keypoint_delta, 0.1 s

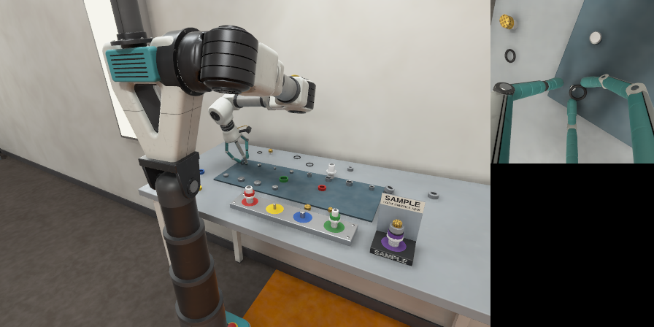R -46 536 1187, 26 92 31, -60 40 -69, 31, tips 0 -22 200, 19 10 200, -19 10 200. Base. Camera 561, -3 42 91, 100 8 0

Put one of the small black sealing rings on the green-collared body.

R500497499502499502496502496t500500500i500505501m500504501
